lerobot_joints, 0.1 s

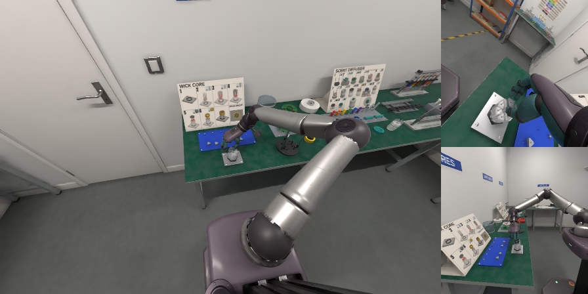R joints 54 64 66 92 -19 63 -86, 495 15 875, -8 4 -100, -10 99 5, 23, tips 16 27 125, 24 66 126, 6 65 125, -10 40 65, -21 39 58. Torso joints 639. Base. Head -9 52. Camera 17 141 1518, 61 -9 -79, -15 -99 0
{"j1.pos": 53.6, "j2.pos": 64.1, "j3.pos": 66.4, "j4.pos": 91.9, "j5.pos": -19.0, "j6.pos": 62.7, "j7.pos": -85.9, "grip.pos": 24, "thumb_x.pos": 16.1, "thumb_y.pos": 27.2, "thumb_z.pos": 124.7, "index_x.pos": 23.8, "index_y.pos": 65.5, "index_z.pos": 125.9, "middle_x.pos": 5.9, "middle_y.pos": 65.1, "middle_z.pos": 125.5, "ring_x.pos": -9.6, "ring_y.pos": 39.9, "ring_z.pos": 65.0, "little_x.pos": -20.9, "little_y.pos": 39.3, "little_z.pos": 58.4, "t1.pos": 638.6, "forward.pos": 0.0, "left.pos": 0.0, "turn_left.pos": 0.0, "pan.pos": -8.6, "tilt.pos": 51.6}

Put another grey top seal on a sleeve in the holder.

{"j1.pos": 53.7, "j2.pos": 63.8, "j3.pos": 66.6, "j4.pos": 91.9, "j5.pos": -18.8, "j6.pos": 63.0, "j7.pos": -85.8, "grip.pos": 24, "thumb_x.pos": 16.0, "thumb_y.pos": 27.1, "thumb_z.pos": 124.7, "index_x.pos": 23.8, "index_y.pos": 65.4, "index_z.pos": 125.9, "middle_x.pos": 5.9, "middle_y.pos": 65.8, "middle_z.pos": 125.5, "ring_x.pos": -9.7, "ring_y.pos": 39.9, "ring_z.pos": 65.1, "little_x.pos": -21.0, "little_y.pos": 39.4, "little_z.pos": 57.8, "t1.pos": 638.6, "forward.pos": 0.0, "left.pos": 0.0, "turn_left.pos": 0.0, "pan.pos": -8.6, "tilt.pos": 51.6}
